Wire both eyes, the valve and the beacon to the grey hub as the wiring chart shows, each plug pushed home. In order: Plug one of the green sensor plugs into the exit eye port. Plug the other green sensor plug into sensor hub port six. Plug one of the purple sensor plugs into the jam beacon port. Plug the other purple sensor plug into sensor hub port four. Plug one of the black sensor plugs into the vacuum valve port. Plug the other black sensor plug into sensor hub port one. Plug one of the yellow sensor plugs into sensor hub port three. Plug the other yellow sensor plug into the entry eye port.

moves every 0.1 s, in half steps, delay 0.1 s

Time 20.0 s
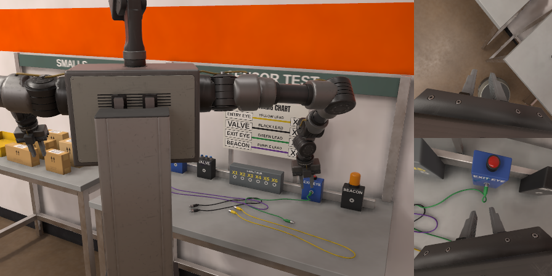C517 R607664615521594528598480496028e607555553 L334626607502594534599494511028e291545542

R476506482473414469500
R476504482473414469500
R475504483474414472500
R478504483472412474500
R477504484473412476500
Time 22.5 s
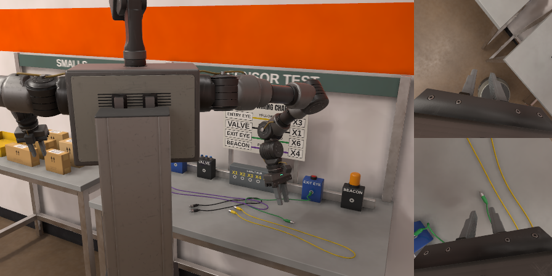C517 R578672592523594474423502437028e594562585 L334626607502594534599494511028e291545542

R500502500500500500500
hold
hold
R502510494500492500500
R505522486500482500500e505514491
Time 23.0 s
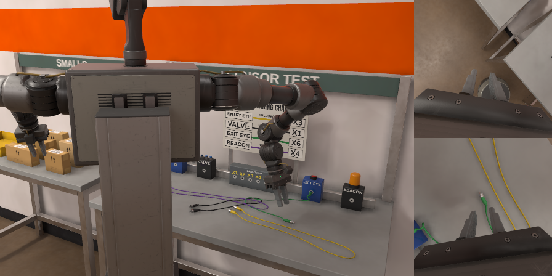C517 R579673591523593473424500435028e594563585 L334626607502594534599494511028e291545542

R510536477500470500500e504528485
R515546474500466500500e503528487
R516550477500472500500e499528492
R515546484500484500500e498526493
R510536490e499524492
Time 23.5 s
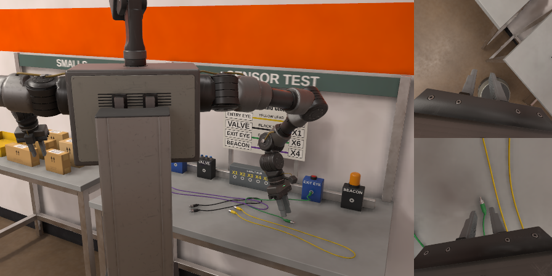C517 R581682586529593478440500420028e594569583 L334626607502594534599494511028e291545542

R508526493503498500500e499520492
R504514495
hold
hold
R501502498500500500472
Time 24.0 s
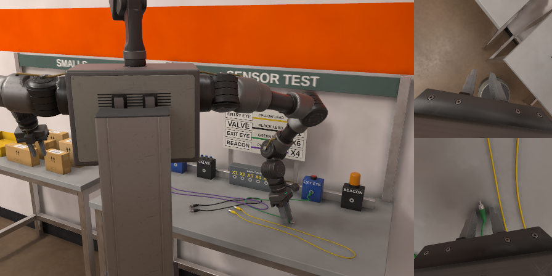C517 R583688585530593480443501418028e594573582 L334626607502594534599494511028e291545542

hold
hold
hold
R503502502
hold
